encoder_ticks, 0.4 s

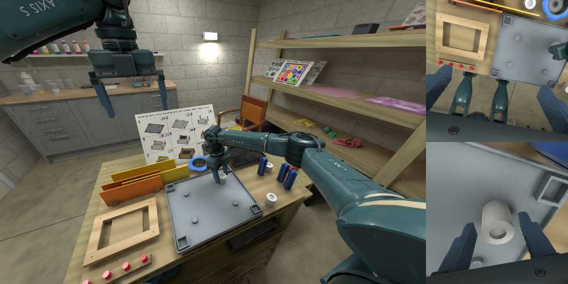R joints 76 35 -86 73 -99 96 8, 514 -248 57, -19 -12 -97, 51 -86 1, 55. L joints 116 2 -81 53 -74 113 -123, 494 0 416, 0 0 -100, 0 -100 0, 110. Torso joints 407. Base. Head -23 33. Camera 112 -35 535, 77 -33 -54, -39 -92 0
2913,2449,1072,2884,925,3139,2134,55,3370,2068,1128,2651,1209,3333,645,110,407,0,0,2048,1787,2422

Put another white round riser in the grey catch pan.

2934,2521,1092,2985,942,3167,2217,57,3370,2068,1128,2651,1210,3333,645,110,407,0,0,2048,1787,2422
